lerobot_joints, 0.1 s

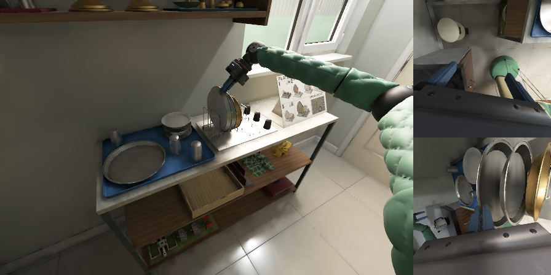R joints 90 52 -82 87 -54 76 15, 859 -249 264, -5 67 -74, 29 -70 -66, 5. L joints 92 97 -68 132 -74 107 -143, 444 529 309, 0 0 -100, 0 -100 0, 110. Torso joints 639. Base. Camera 145 -16 571, 77 -17 -62, -21 -98 0
{"right_j1.pos": 89.9, "right_j2.pos": 51.5, "right_j3.pos": -81.7, "right_j4.pos": 86.6, "right_j5.pos": -54.0, "right_j6.pos": 76.2, "right_j7.pos": 14.9, "right_grip.pos": 5, "left_j1.pos": 91.8, "left_j2.pos": 97.3, "left_j3.pos": -68.2, "left_j4.pos": 131.8, "left_j5.pos": -74.2, "left_j6.pos": 107.3, "left_j7.pos": -143.0, "left_grip.pos": 100, "t1.pos": 639.1, "forward.pos": 0.0, "left.pos": 0.0, "turn_left.pos": 0.0}

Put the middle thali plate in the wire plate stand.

{"right_j1.pos": 89.8, "right_j2.pos": 51.6, "right_j3.pos": -81.7, "right_j4.pos": 86.5, "right_j5.pos": -53.8, "right_j6.pos": 76.2, "right_j7.pos": 14.8, "right_grip.pos": 18, "left_j1.pos": 91.8, "left_j2.pos": 97.3, "left_j3.pos": -68.2, "left_j4.pos": 131.8, "left_j5.pos": -74.2, "left_j6.pos": 107.3, "left_j7.pos": -143.1, "left_grip.pos": 100, "t1.pos": 639.2, "forward.pos": 0.0, "left.pos": 0.0, "turn_left.pos": 0.0}
